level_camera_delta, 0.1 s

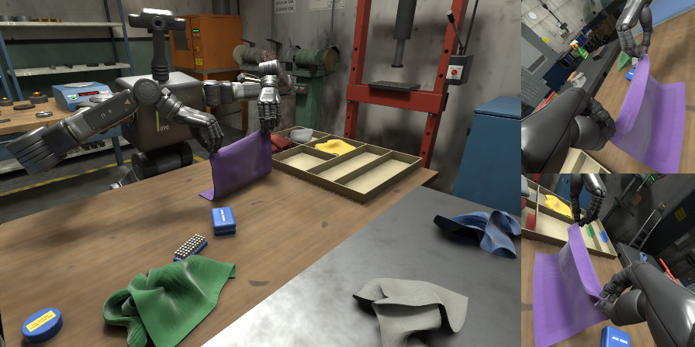R -148 299 832, 23 97 2, 97 -24 10, 1, tips 16 42 123, 22 58 126, 4 58 126, -13 50 121, -28 52 109. L 7 287 991, -2 97 -23, 7 23 97, 0, tips 16 -46 122, 17 -60 127, 3 -53 125, -12 -49 122, -28 -51 109. Base. Camera 1272, -1 42 91, 100 2 0

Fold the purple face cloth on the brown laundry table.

R510514489499501504499t501509497i499489496m501496498r500501500l500500500 L510513490503500500500t503476488i503522492m501507497r500500500l500500500 B500500500
